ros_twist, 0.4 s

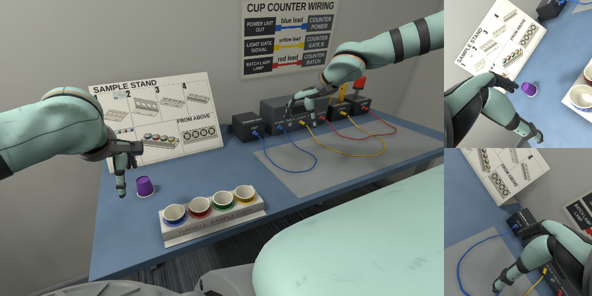R 540 -260 167, 0 0 -100, 97 26 0, 81, tips 12 -11 103, 18 89 104, 3 89 106. L 479 243 157, 2 2 -100, -97 24 -1, 81, tips 12 9 104, 18 -87 105, 3 -88 105. Base. Camera 53 185 444, 80 -31 -51, -38 -93 -4

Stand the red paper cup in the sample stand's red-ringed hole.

right_twist: {linear: {x: 0.000, y: 0.000, z: 0.000}, angular: {x: 0.00, y: 0.00, z: 0.00}}
right_gripper: {position: 0.081}
right_thumb: {thumb_x: 0.000, thumb_y: 0.000, thumb_z: 0.000}
right_index: {index_x: 0.000, index_y: 0.000, index_z: 0.000}
right_middle: {middle_x: 0.000, middle_y: 0.000, middle_z: 0.000}
left_twist: {linear: {x: 0.015, y: 0.059, z: 0.025}, angular: {x: -0.04, y: 0.04, z: -0.04}}
left_gripper: {position: 0.080}
left_thumb: {thumb_x: 0.000, thumb_y: 0.003, thumb_z: 0.001}
left_index: {index_x: 0.000, index_y: 0.000, index_z: 0.000}
left_middle: {middle_x: 0.000, middle_y: -0.003, middle_z: 0.000}
cmd_vel: {linear: {x: 0.000, y: 0.000}, angular: {z: 0.000}}
